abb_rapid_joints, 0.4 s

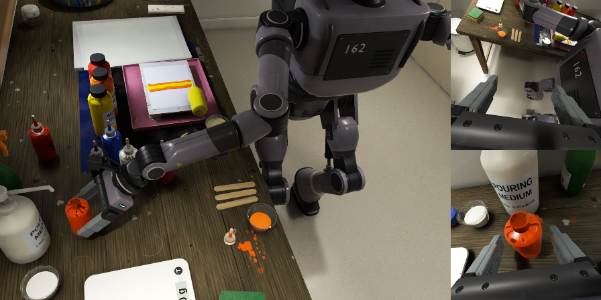R joints 82 16 99 67 94 28 0, 401 -793 56, 9 -78 -61, -99 -12 -1, 80. L joints 93 37 -46 101 -55 91 -11, 356 85 367, -12 -73 -68, -99 5 12, 94. Torso joints 255. Camera 929 -669 826, -63 23 -74, 25 96 9
T_ROB_R: MoveAbsJ [82.2,15.6,99.3,66.7,94.4,28.2,0.0], vmax, fine, tool0;
T_ROB_R: g_MoveTo 80.0;
T_ROB_L: MoveAbsJ [93.2,37.3,-45.7,100.7,-54.8,90.9,-10.6], vmax, fine, tool0;
T_ROB_L: g_MoveTo 94.0;
Set_torso [255.3];

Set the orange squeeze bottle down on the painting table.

T_ROB_R: MoveAbsJ [91.9,5.3,96.7,82.3,93.5,31.6,-7.7], vmax, fine, tool0;
T_ROB_L: MoveAbsJ [93.4,37.2,-45.7,100.4,-54.7,91.0,-10.5], vmax, fine, tool0;
Set_torso [253.8];
